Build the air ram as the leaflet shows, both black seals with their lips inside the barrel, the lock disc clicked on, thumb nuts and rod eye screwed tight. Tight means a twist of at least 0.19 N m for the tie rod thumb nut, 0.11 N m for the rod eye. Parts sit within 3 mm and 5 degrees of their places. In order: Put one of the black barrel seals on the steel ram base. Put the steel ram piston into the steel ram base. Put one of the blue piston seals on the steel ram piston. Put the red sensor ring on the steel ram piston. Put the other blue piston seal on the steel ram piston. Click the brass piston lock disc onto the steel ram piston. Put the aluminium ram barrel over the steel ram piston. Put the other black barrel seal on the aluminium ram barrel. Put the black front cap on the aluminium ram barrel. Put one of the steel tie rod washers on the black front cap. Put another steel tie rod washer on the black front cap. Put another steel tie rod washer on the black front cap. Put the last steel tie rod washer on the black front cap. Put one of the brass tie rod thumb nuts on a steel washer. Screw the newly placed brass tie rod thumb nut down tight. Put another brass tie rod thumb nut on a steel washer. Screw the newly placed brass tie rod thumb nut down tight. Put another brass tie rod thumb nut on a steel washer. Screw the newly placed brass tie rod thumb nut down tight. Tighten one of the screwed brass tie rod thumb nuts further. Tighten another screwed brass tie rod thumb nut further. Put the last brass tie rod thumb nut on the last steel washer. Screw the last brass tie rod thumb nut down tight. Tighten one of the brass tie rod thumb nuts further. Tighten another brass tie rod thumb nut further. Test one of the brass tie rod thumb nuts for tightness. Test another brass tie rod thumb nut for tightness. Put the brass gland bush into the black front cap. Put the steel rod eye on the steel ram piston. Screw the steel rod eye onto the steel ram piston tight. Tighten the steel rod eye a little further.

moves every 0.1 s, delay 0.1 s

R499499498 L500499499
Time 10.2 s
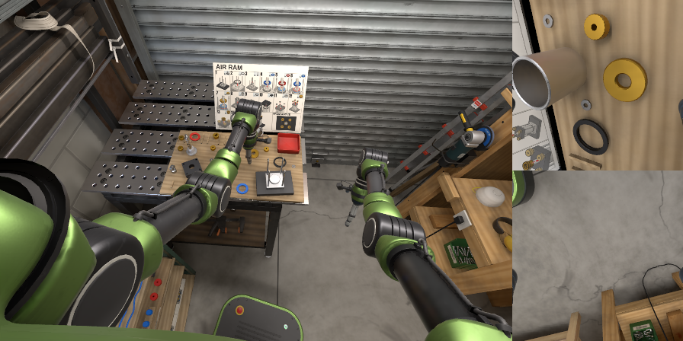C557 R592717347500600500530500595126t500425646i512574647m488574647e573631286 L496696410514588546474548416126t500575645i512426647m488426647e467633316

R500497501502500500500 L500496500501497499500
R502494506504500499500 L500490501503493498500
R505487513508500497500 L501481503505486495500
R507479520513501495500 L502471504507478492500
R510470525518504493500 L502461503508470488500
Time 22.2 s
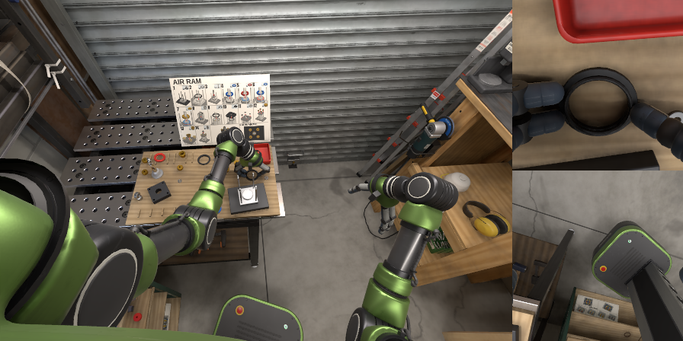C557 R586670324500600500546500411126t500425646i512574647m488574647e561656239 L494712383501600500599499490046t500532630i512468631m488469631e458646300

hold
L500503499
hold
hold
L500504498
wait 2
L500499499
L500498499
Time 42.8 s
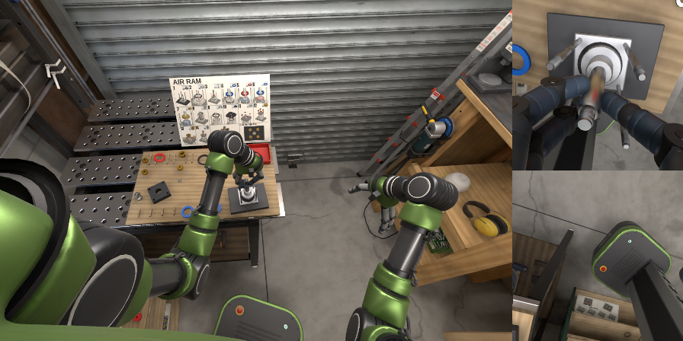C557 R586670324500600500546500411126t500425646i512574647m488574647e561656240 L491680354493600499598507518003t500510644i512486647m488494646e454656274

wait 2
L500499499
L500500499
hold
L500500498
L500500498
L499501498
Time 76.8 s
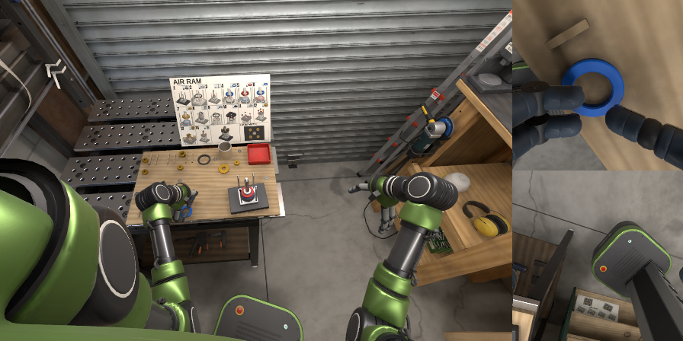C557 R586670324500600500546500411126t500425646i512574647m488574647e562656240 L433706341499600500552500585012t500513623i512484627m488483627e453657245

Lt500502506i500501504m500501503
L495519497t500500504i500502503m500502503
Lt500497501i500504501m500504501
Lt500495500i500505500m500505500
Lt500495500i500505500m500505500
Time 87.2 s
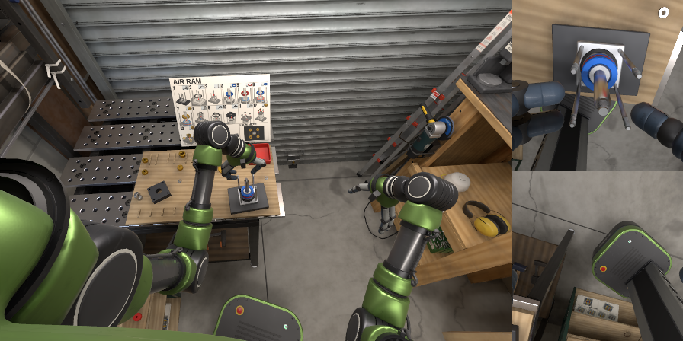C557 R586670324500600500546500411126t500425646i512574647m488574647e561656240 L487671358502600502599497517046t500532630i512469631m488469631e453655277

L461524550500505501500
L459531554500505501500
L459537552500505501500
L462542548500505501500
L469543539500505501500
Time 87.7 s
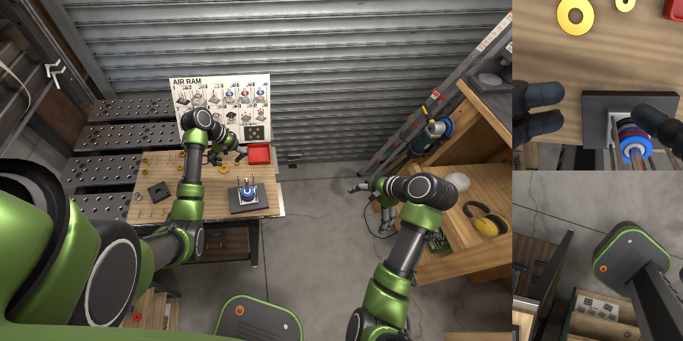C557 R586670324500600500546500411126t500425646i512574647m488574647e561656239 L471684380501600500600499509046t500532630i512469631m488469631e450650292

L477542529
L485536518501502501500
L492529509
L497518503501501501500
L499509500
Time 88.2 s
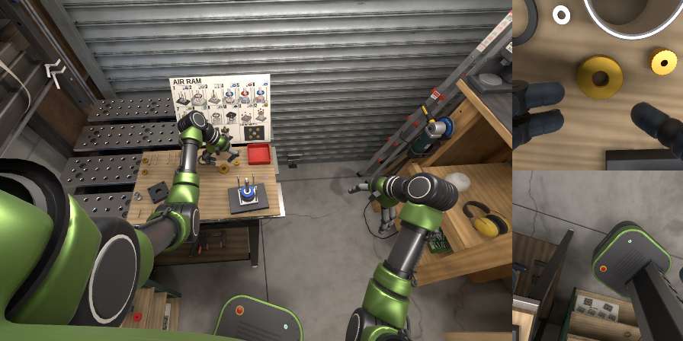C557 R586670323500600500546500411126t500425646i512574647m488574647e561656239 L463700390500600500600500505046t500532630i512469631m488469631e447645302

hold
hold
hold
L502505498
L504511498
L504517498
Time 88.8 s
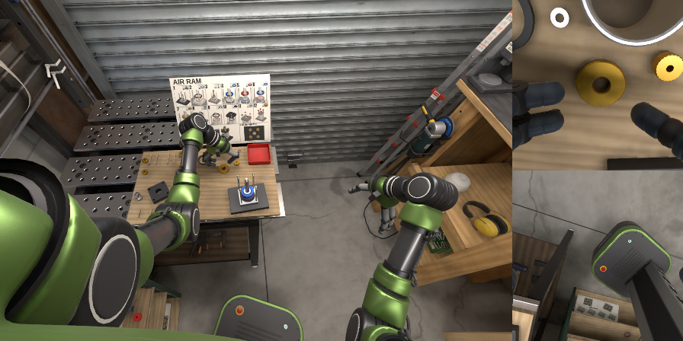C557 R586670324500600500546500411126t500425646i512574647m488574647e561656239 L463703390500600500600500505046t500532630i512469631m488469631e447645303

L502519499
L501517499
L500513499
L500509499
L500507499
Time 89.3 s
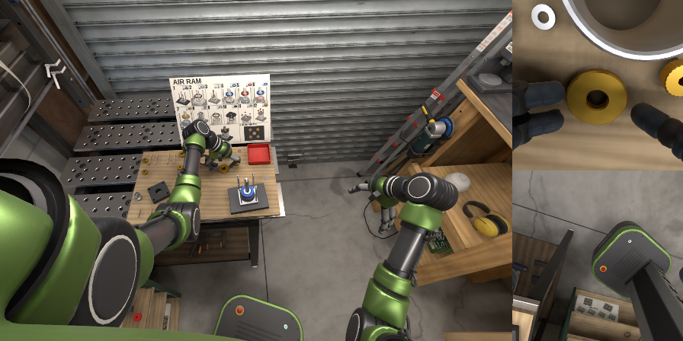C557 R586670324500600500546500411126t500425646i512574647m488574647e561656239 L464710390500600500600500505046t500532630i512469631m488469631e447645303

hold
hold
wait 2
Lt500495500i500505500m500505500
hold
Lt500495500i500505500m500505500
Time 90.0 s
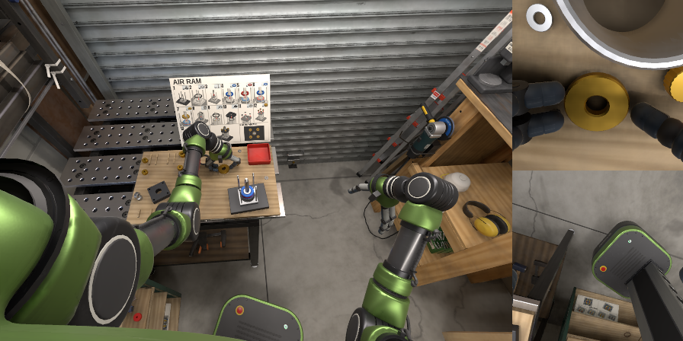C557 R586670324500600500546500411126t500425646i512574647m488574647e561656239 L464711390500600500600500505044t500531630i512470631m488470631e447645303

Lt500494500i500505500m500505500
Lt500499500i500501500m500501500
Lt500495497i500504498m500503498
Lt500491495i500507497m500507497
Lt500488494i500510496m500510496
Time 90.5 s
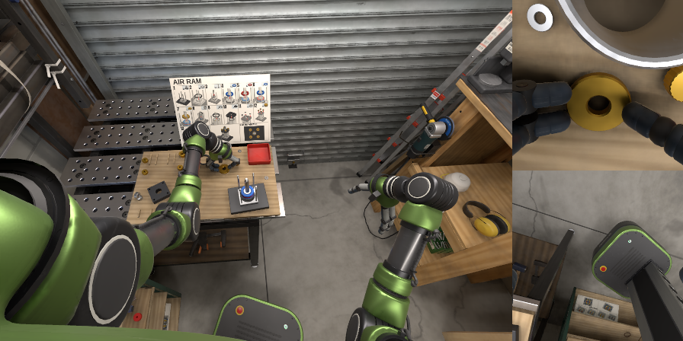C557 R586670324500600500546500411126t500425646i512574647m488574647e561656239 L464711390500600500600500505035t500526629i512474631m488473631e447645303

Lt500488494
Lt500487494i500511496m500511496
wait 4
L500495499
L500489498
L501478497
L504467494500499500500
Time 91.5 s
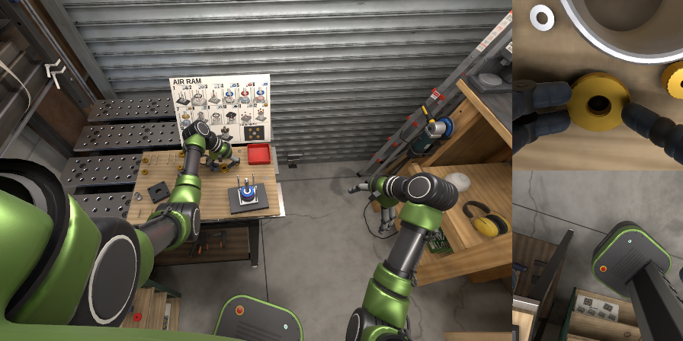C557 R586670323500600500546500411126t500425646i512574647m488574647e561656239 L464709390500600500600500505035t500526629i512474631m488473631e447645303

L510454486500498500500
L516446477500497500500
L522443468500496500500
L527445462500495500500
L531449457500495500500
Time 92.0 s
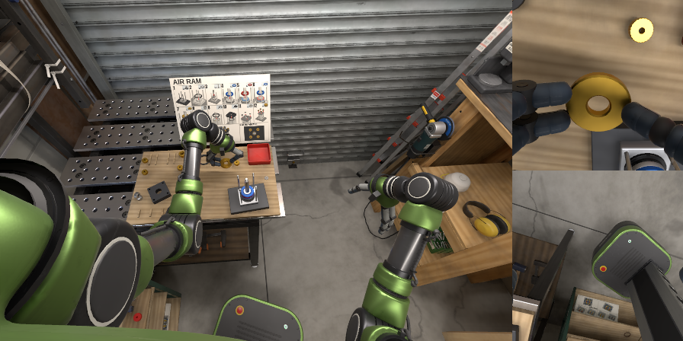C557 R586670323500600500546500411126t500425646i512574647m488574647e561656239 L469689382500600501600500509035t500525629i512474631m488473631e449649296

L534453454499495500500
L535459451499495499500
L535464451499496499500
L532474456499497499500
L527483462499498500500
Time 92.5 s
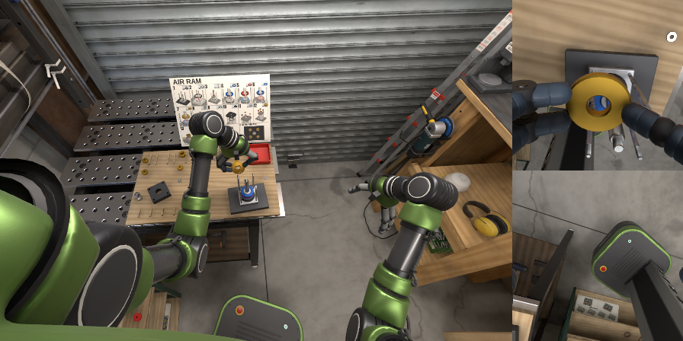C557 R586670324500600500546500411126t500425646i512574647m488574647e561656239 L484671363500600501599500516035t500526629i512474631m488473631e453653284

L519495473499498500500
L512502483
L505505491
hold
L500501498
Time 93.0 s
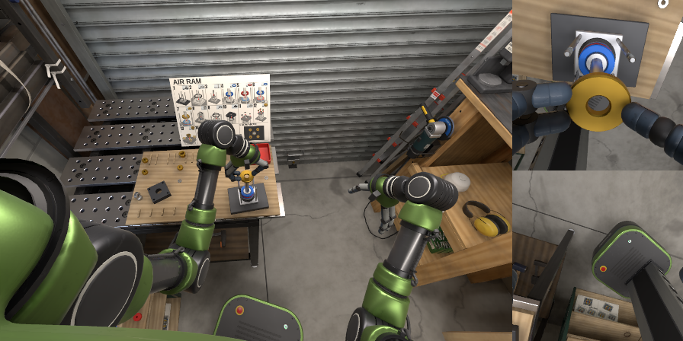C557 R586670324500600500546500411126t500425646i512574647m488574647e561656240 L490669354500600500598500518035t500526629i512474631m488473631e454655277

hold
hold
L499508499501500500500
L498518499502500500500
L497529499502500500500
L498535499
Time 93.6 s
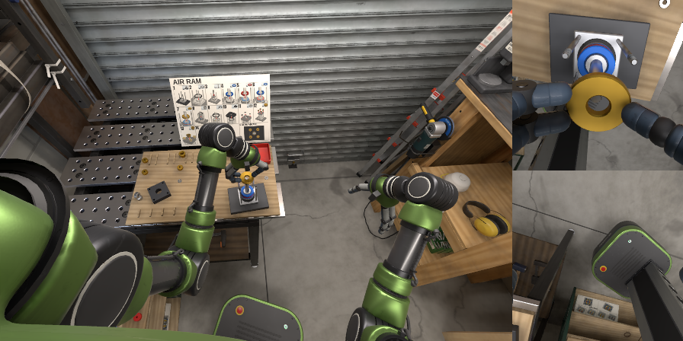C557 R586670324500600500546500411126t500425646i512574647m488574647e561656240 L490672354500600501598500518035t500526629i512474631m488473631e453656275

L499539499
L499538499
L499532499
L499524499
L500517499
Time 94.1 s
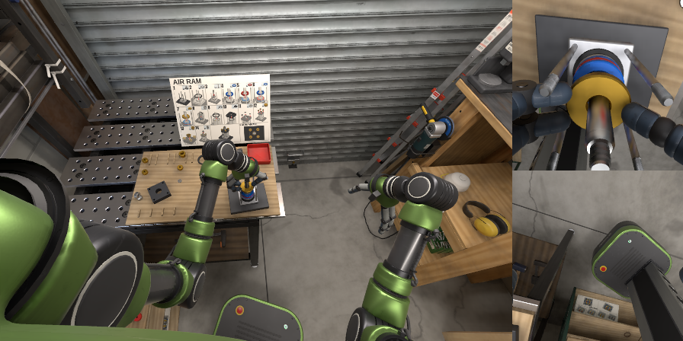C557 R586670324500600500546500411126t500425646i512574647m488574647e561656240 L490688354500600502598500518035t500526629i512474631m488473631e452657270

L500512499
L500507498501500500500
hold
hold
hold
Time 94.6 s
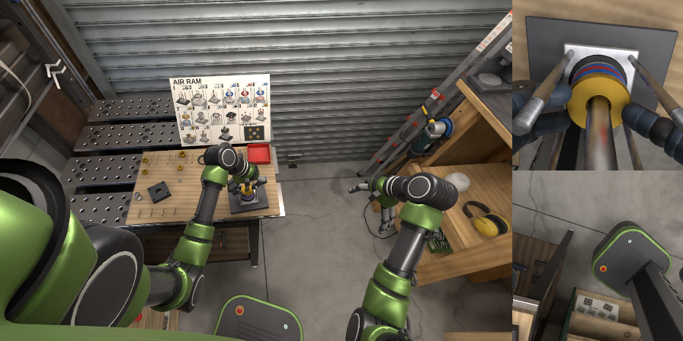C557 R586670324500600500546500411126t500425646i512574647m488574647e561656240 L490693354500600503598499518035t500526629i512474631m488473631e451657268

L499501499t500491496i500509496m500508497
Lt500497499i500503499m500503499
Lt500501500i500499500m500499500
Lt500502500i500497500m500498500
Lt500504500i500496500m500496500
L500500499t500505500i500495500m500495500
Lt500505500m500497500
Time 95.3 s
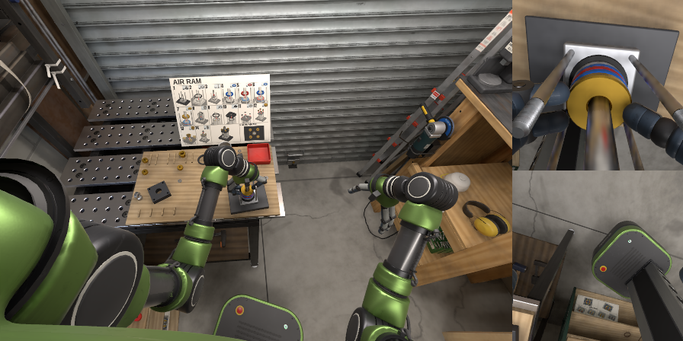C557 R586670324500600500546500411126t500425646i512574647m488574647e561656240 L490693354500600503598499518038t500527628i512472631m488472631e451657268

hold
Lt500501501
L499496499t500501501
L499492499
L500485499
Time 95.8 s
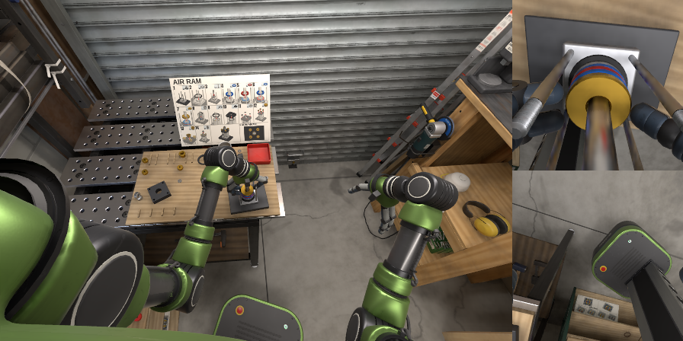C557 R586670324500600500546500411126t500425646i512574647m488574647e561656240 L490693354500600503598499518046t500532629i512468631m488469631e451657268

L500478499
L500469499i500500499
L499463499
L499461499
L500463499
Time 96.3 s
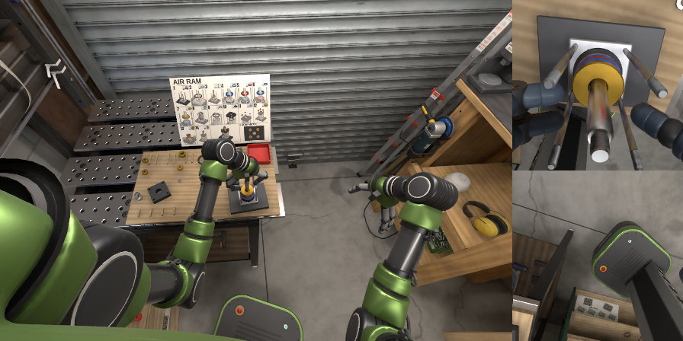C557 R586670324500600500546500411126t500425646i512574647m488574647e561656240 L490683354500600503598499518046t500532629i512468631m488469631e452657270

L500471499
L500479499
L500488499
L499494499
hold
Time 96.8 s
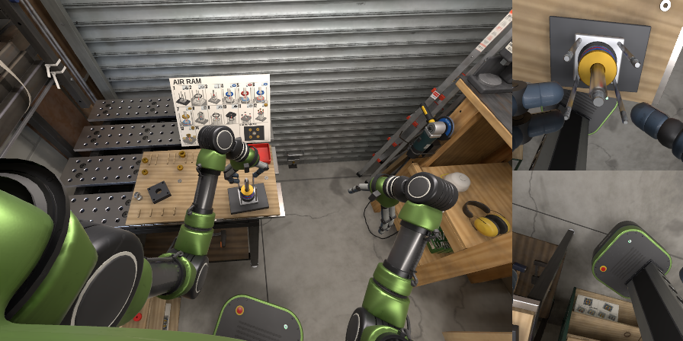C557 R586670324500600500546500411126t500425646i512574647m488574647e561656240 L490672354500600503598499518046t500532629i512468630m488469631e453656275

hold
L500499499
hold
Lt500502502i500499502m500498502
Lt500512510i500490510m500489509
Lt500527516i500474516m500474516
Lt500535513i500469513m500469513
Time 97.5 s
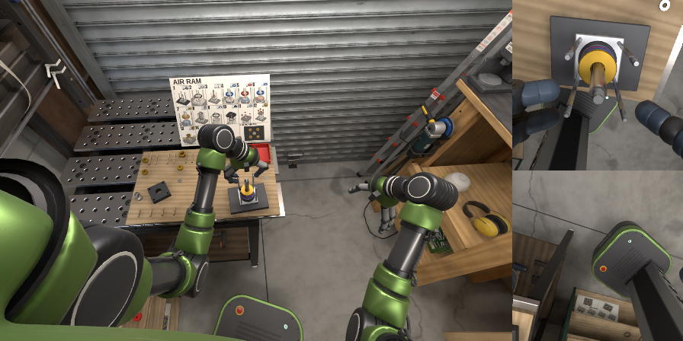C557 R586670324500600500546500411126t500425646i512574647m488574647e561656240 L490671354500600503598499518062t500540636i512461637m488461637e453656275

Lt500528506i500474507m500474507
Li500487502
Lt500506499i500491499m500491499
hold
hold
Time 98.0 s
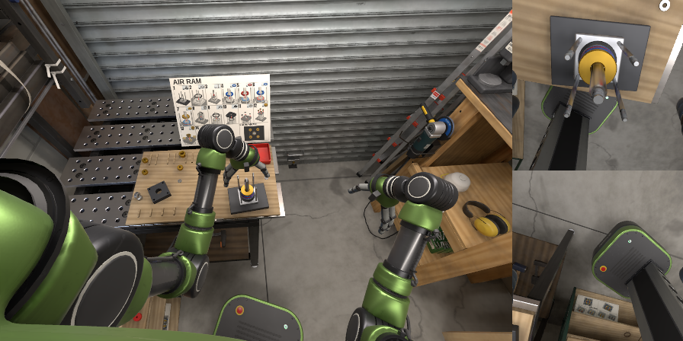C557 R586670324500600500546500411126t500425646i512574647m488574647e561656240 L490671354500600503598499518126t500574646i512427647m488427647e453656275

L496496506t500492500i500508500m500508500
L492493516t500488500i500512500m500512500
L485494531t500489500i500511500m500511500
L479498545499499500500t500489499i500511499m500510499
L473503559t500489500i500511500m500511500
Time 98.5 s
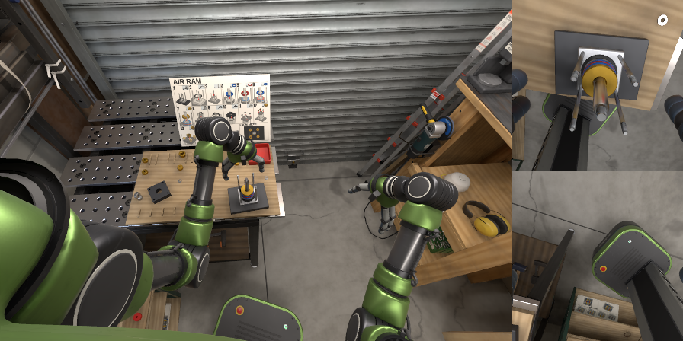C557 R586670324500600500546500411126t500425646i512574647m488574647e561656240 L487670361500600503598499518106t500562646i512439647m488439647e453655280

L470507567t500489500i500511500m500511500
L468511571500499500500t500499500i500501500m500501500
L467515571t500494500i500505500m500504500
L468519569500498500500t500497500i500503500
L470522564t500496500i500505500m500504500
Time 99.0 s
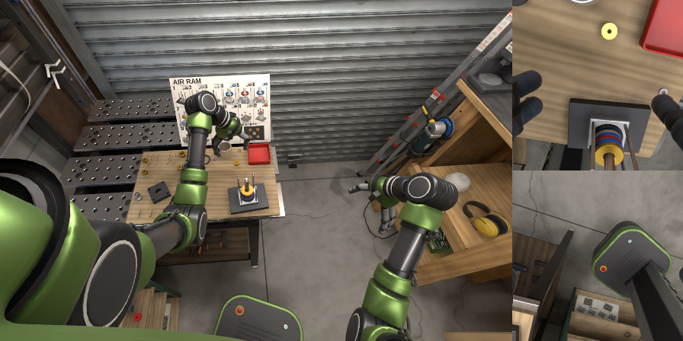C557 R586670324500600500546500411126t500425646i512574647m488574647e561656239 L474674390500600500598499519084t500551646i512450647m488449647e452646302

L475525553t500497500i500504500m500504500
L481526541t500492500i500506500m500505500
L488523526501500501500t500498500i500501500m500502500
L494519514t500494500i500505500m500505500
Lt500502500i500499500m500500499
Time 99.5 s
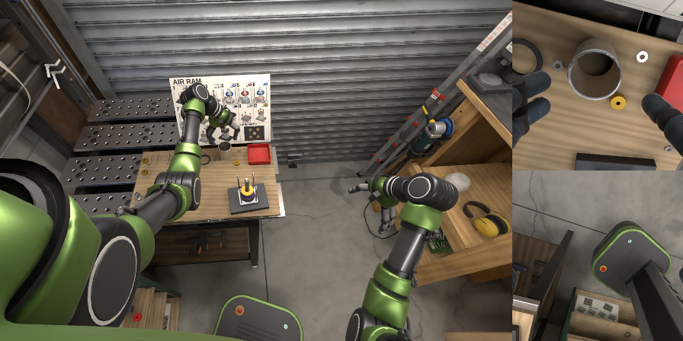C557 R586670323500600500546500411126t500425646i512574647m488574647e561656239 L465686410500600499598500520071t500544646i512456647m488455647e448632320

L499505500m500499500
Lm500498500
hold
hold
L501505497
L501512495500499500500
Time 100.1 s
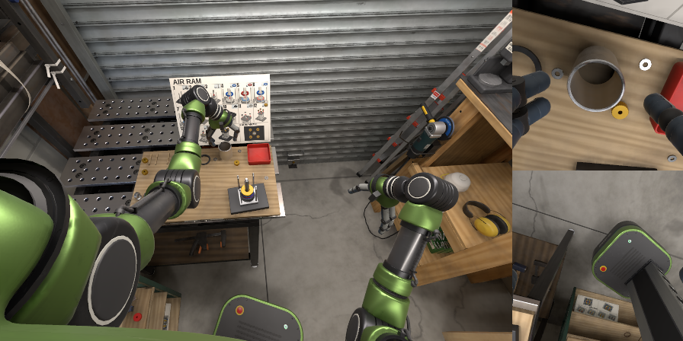C557 R586670323500600500546500411126t500425646i512574647m488574647e561656239 L465687411500600500598500520074t500546646i512455647m488455647e448632320

L501519494
L500522496
L500521497
L500517498
L500512499
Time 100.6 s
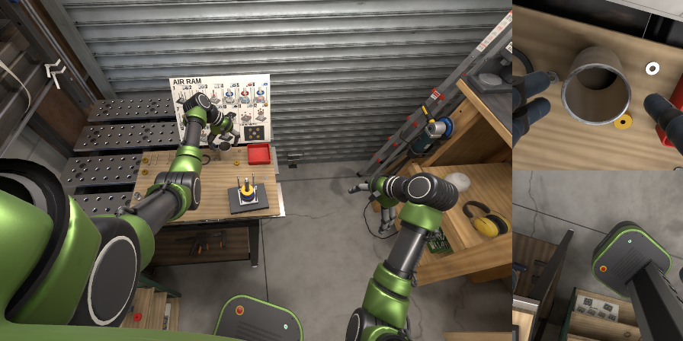C557 R586670323500600500546500411126t500425646i512574647m488574647e561656239 L465695410500600500598500521074t500546646i512455647m488455647e448633319

L500508499
L500504499
hold
hold
hold
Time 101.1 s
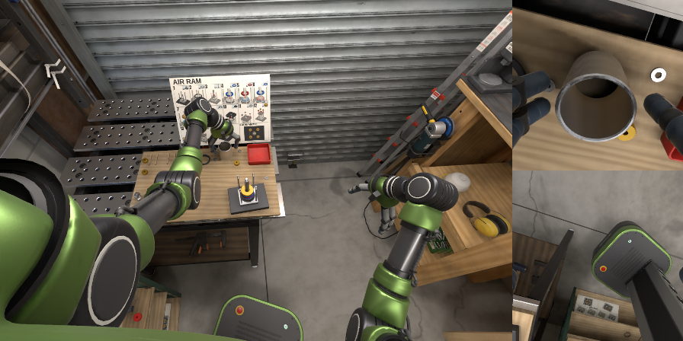C557 R586670323500600500546500411126t500425646i512574647m488574647e561656239 L465699410500600500598500521074t500546646i512455647m488455647e448633320

hold
Lt500496500i500504500m500504500
Lt500495500i500505500m500505500
Li500505500m500505500
Lt500495500i500505500m500505500
Lt500495500i500505500m500505500
Lt500495500i500505500m500505500
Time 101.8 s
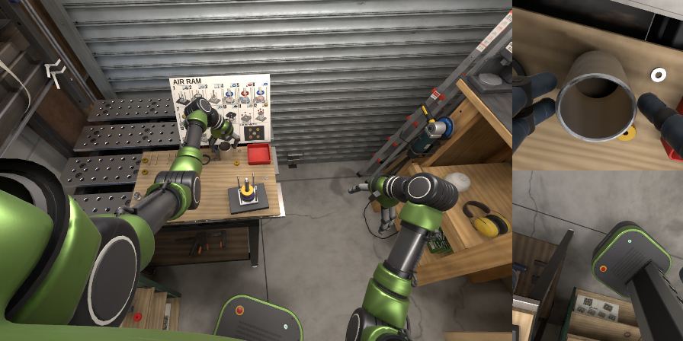C557 R586670323500600500546500411126t500425646i512574647m488574647e561656239 L465699410500600500598500521062t500540646i512461647m488461647e448633320

Lt500495500i500505500m500505500
Lt500495500i500505500m500505500
Lt500495500i500505500m500505500
Lt500499500i500501500m500501500
Lt500494498i500505499m500504499
Lt500487497i500509498m500509498
